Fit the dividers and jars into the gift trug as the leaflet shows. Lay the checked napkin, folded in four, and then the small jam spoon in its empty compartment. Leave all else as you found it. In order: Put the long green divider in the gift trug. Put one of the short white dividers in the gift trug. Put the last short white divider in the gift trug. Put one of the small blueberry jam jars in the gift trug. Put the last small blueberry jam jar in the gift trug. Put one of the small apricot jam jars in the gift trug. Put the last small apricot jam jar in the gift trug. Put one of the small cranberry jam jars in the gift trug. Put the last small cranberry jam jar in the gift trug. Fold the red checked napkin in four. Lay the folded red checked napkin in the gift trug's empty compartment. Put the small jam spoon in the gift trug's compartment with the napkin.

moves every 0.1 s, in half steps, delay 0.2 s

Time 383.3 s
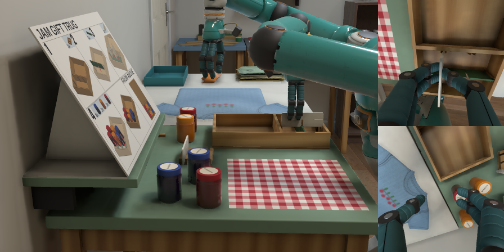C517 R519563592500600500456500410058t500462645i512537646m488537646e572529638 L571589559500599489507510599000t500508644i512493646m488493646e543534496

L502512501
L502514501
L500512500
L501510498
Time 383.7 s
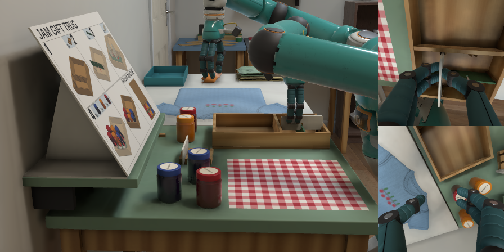C517 R519563592500600500456500410058t500462645i512537646m488537646e572529638 L571591559500599490507510599000t500507644i512493646m488493646e543536496

L500510500
L500512500
L500512500
L500512500t500475484i500522487m500521488
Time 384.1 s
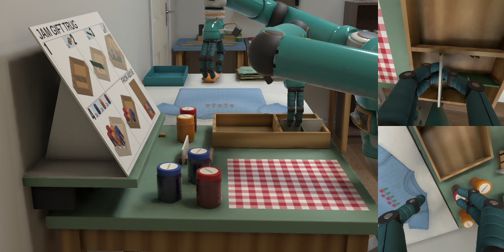C517 R519563592500600500456500410058t500462645i512537646m488537646e572529638 L571594559500599489507511599000t500507644i512493646m488493646e543537496

L500510500
L500510500
L500510500
L500512500
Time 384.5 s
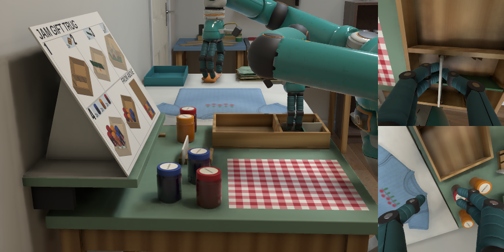C517 R519563592500600500456500410058t500462645i512537646m488537646e572529638 L571596559500599490507510599000t500508644i512493646m488493646e542538496

L500512500
L500510500
L500510500
L500500500
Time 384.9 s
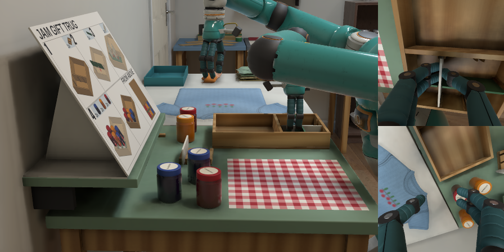C517 R519563592500600500456500410058t500462645i512537646m488537646e572529638 L571598559500599490507510599000t500507644i512493646m488493645e542540496

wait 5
Lt500483491i500515493m500515493
Lt500496499i500504499m500504499
Lt500501500i500499500m500499500
Lt500502500i500498500m500498500
Lt500502499i500497499m500497499
hold
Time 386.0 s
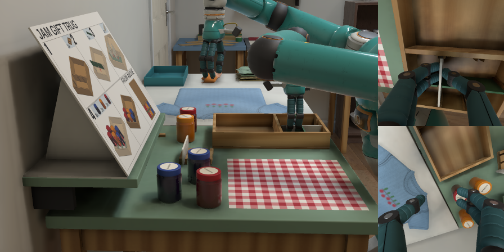C517 R519563592500600500456500410058t500462645i512537646m488537646e572529638 L571598559500599490507510599001t500510645i512491646m488491646e542540496

hold
Lt500501500i500499500
L500494500t500502501i500498501m500498501
L500480500t500503501
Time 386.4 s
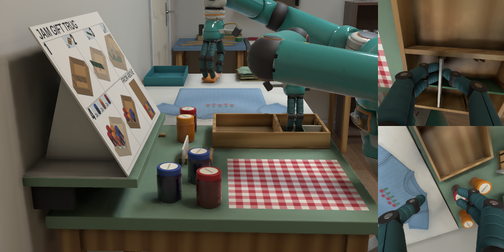C517 R519563592500600500456500410058t500462645i512537646m488537646e572529638 L571598559500599490507510599005t500511644i512489645m488489645e542540496

L498466499i500498501
L493460496500506500500t500502501m500499501
L482464495500516500500t500500501i500500501
L463478488500530500500t500496499i500503499m500503499
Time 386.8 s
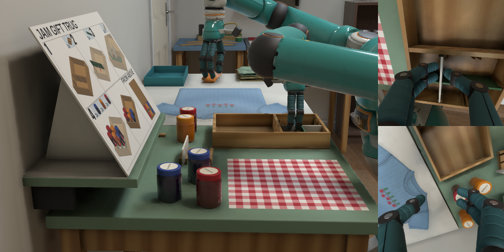C517 R519563592500600500456500410058t500462645i512537646m488537646e572529638 L571593559500599490507510599009t500514645i512487646m488487646e543536495

L442490481503544499500t500499500i500501500m500501500
L421500473503552499500
L409502469503556499500
L405502469504560498500
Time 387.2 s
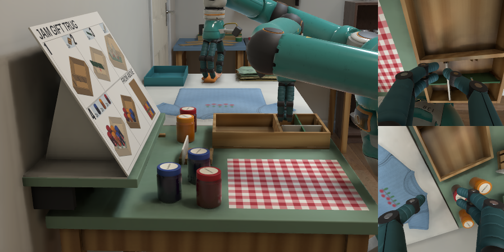C517 R519563592500600500456500410058t500462645i512537646m488537646e572529638 L563589556498600491528509596006t500512645i512488646m488488646e541536491

L405502469504562498500t500501500
L406504467503560499500
L403502468503560499500
L405502469504562498500
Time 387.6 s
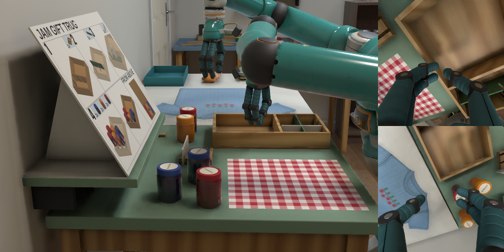C517 R519563592500600500456500410058t500462645i512537646m488537646e572529638 L540589549497600495570506571008t500513645i512488647m488488647e536540476

L403502468504562498500
L405502469502560497500
L407502470501560498500
L413502471501556498500
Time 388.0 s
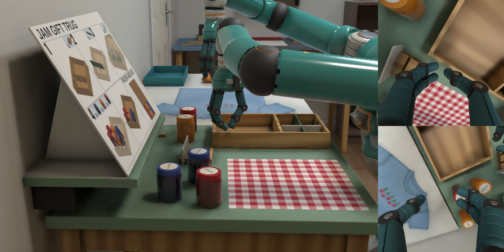C517 R519563592500600500456500410058t500462645i512537646m488537646e572529638 L522590543497600499592503539009t500514645i512488647m488488647e535542470

L426502476501548498500
L444502482500536500500
L463500488500524500500
L482500495500512500500
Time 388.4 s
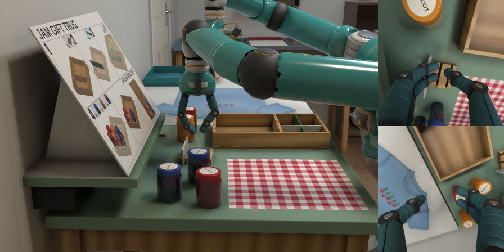C517 R519563592500600500456500410058t500462645i512537646m488537646e572529638 L501591536500600500600500496009t500514645i512488647m488488647e535543470

hold
hold
L497512498
L496524495499498502500
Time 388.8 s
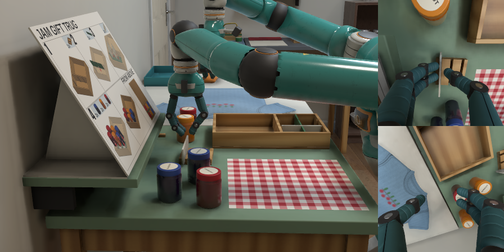C517 R519563592500600500456500410058t500462645i512537646m488537646e572529638 L498591535500600500599500488009t500514645i512488647m488488647e535543471

L496528495
L498524499
L500522500
L502522501
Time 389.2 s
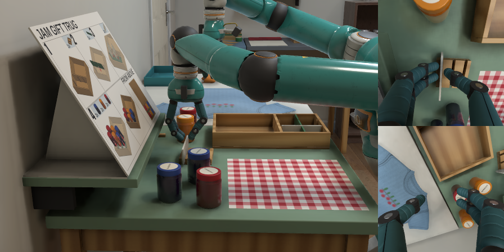C517 R519563592500600500456500410058t500462645i512537646m488537646e572529638 L497595534499600500599501489009t500514645i512488647m488488647e535545470

L500514500
hold
hold
Lt500496500i500504500m500504500
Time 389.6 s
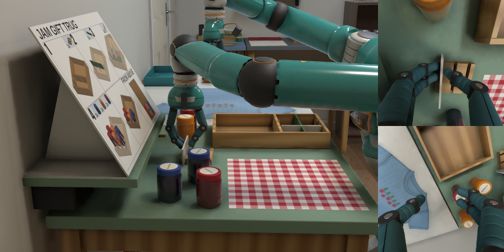C517 R519563592500600500456500410058t500462645i512537646m488537646e572529638 L497599534499600500599501489009t500514645i512488647m488488647e535547470

Lt500495500i500505500m500505500
Lt500495500i500505500m500505500
Lt500495500i500505500m500505500
Lt500494497i500504498m500504498
Lt500484491i500513493m500513493
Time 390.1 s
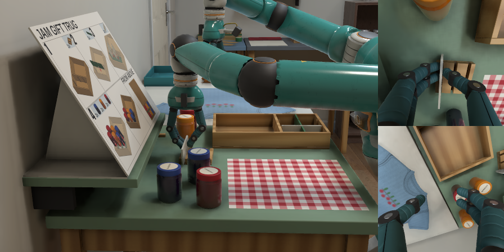C517 R519563592500600500456500410058t500462645i512537646m488537646e572529638 L497599534499600500599501489002t500510646i512491647m488491647e535547470

Lt500474483i500520488m500520488
Lt500473483i500522488m500522488
Lt500473483
hold
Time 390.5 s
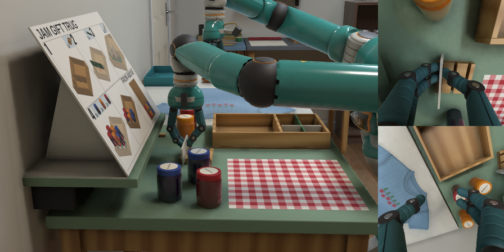C517 R519563592500600500456500410058t500462645i512537646m488537646e572529638 L497599534499600500599501489000t500508645i512493646m488493646e535547470

hold
L500486500
L500472500
L503462502500496500500
L510462506500488500500
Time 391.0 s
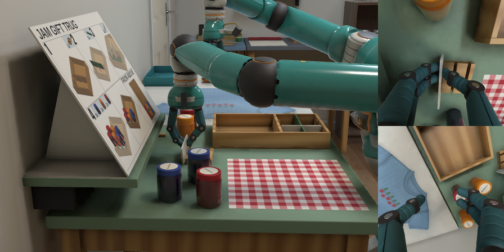C517 R519563592500600500456500410058t500462645i512537646m488537646e572529638 L497598534499600500599501489000t500508644i512493646m488493646e535546470

L529460514499476502500
L548458525499462502500
L570460538501450503500
L586466547501444503500
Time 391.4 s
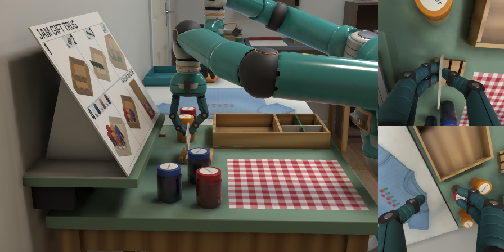C517 R519563592500600500456500410058t500462645i512537646m488537646e572529638 L502588536498600499600502502000t500508644i512493646m488493646e536541471

L596480550498442503500
L600490555498440503500
Re500500500 L602498556498438503500e512480548
L602498556497438501500e520458550
